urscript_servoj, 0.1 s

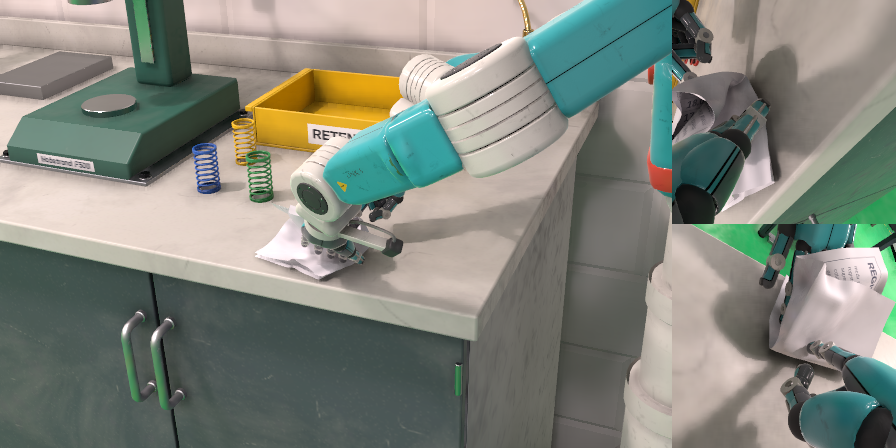R joints 44 4 -61 76 31 -66 11, 343 69 868, -9 -10 -99, 69 72 -14, 0, tips 20 55 58, 17 92 67, 3 27 42, -7 24 39, -14 25 36. L joints 64 55 -93 79 99 -34 -68, 365 211 853, 21 22 -95, -26 95 16, 19, tips 36 -69 49, 18 -94 65, 3 -102 67, -11 -96 64, -26 -82 55. Torso joints 428. Camera 6 912 1324, 39 -80 -45, -91 -42 -4
servoj([0.7606, 0.0621, -1.0630, 1.3308, 0.5365, -1.1534, 0.1992]) # right
rq_move(255) # right
set_thumb([0.020, 0.055, 0.058]) # right
set_index([0.017, 0.092, 0.067]) # right
set_middle([0.003, 0.027, 0.042]) # right
set_ring([-0.007, 0.024, 0.039]) # right
set_little([-0.014, 0.025, 0.036]) # right
servoj([1.1128, 0.9614, -1.6273, 1.3816, 1.7199, -0.5848, -1.1900]) # left
rq_move(177) # left
set_thumb([0.036, -0.069, 0.049]) # left
set_index([0.018, -0.094, 0.065]) # left
set_middle([0.003, -0.102, 0.067]) # left
set_ring([-0.011, -0.096, 0.064]) # left
set_little([-0.026, -0.082, 0.055]) # left
set_torso([0.428])

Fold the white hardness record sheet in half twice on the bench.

servoj([0.7542, 0.0407, -1.0700, 1.2739, 0.5290, -1.1134, 0.1862]) # right
set_ring([-0.006, 0.024, 0.039]) # right
set_little([-0.014, 0.024, 0.036]) # right
servoj([1.1186, 0.9439, -1.6478, 1.3623, 1.6836, -0.5904, -1.1594]) # left
rq_move(237) # left
set_thumb([0.037, -0.068, 0.049]) # left
set_index([0.024, -0.088, 0.069]) # left
set_middle([-0.001, -0.091, 0.077]) # left
set_little([-0.027, -0.082, 0.056]) # left
